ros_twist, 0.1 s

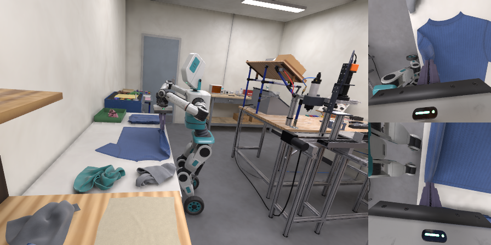R 376 -63 908, -12 -1 -99, 99 12 -12, 2. L 335 444 1006, -3 -1 -100, 99 12 -3, 3. Base. Camera 287 1750 1455, -8 -95 -29, -99 5 9

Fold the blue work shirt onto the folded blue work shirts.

right_twist: {linear: {x: 0.051, y: 0.007, z: -0.021}, angular: {x: 0.00, y: 0.12, z: -0.01}}
right_gripper: {position: 0.000}
left_twist: {linear: {x: 0.115, y: 0.007, z: -0.038}, angular: {x: 0.00, y: 0.00, z: 0.00}}
left_gripper: {position: 0.001}
cmd_vel: {linear: {x: 0.000, y: 0.000}, angular: {z: 0.00}}
